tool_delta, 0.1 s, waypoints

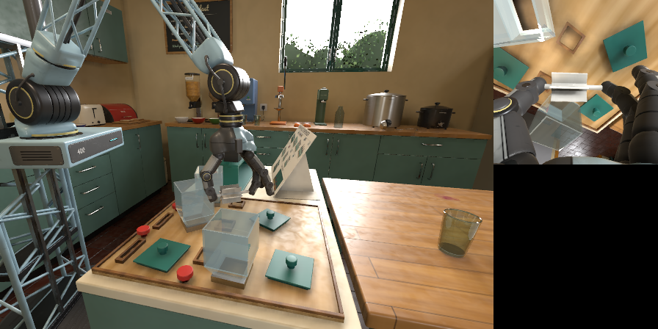R -32 241 565, 3 100 0, 94 -3 34, 88, tips 0 -60 176, 30 95 176, 0 52 178, -30 95 176. Base. Camera 394, 0 28 96, 100 -1 0

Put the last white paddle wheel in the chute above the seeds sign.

R557522461501501475485t500509500i500500500m500487499r500500500 B500500500
